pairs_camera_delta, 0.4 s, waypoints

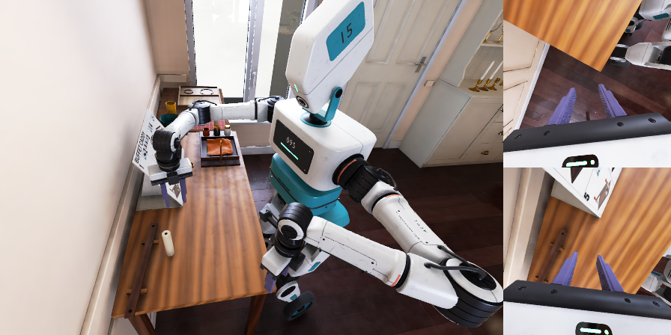R -272 119 867, -8 76 65, 90 -23 38, 46. L 69 310 670, -9 77 64, 68 -42 60, 55. Base. Camera 837, 9 -76 -64

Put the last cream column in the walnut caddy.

R: position x=-11 y=+74 z=-74 rotation rx=-0.6 ry=-0.5 rz=+0.3 | L: position x=+0 y=+0 z=+0 rotation rx=+0.1 ry=+0.0 rz=+0.0 | base forward=+0 left=+0 turn_left=+0.0
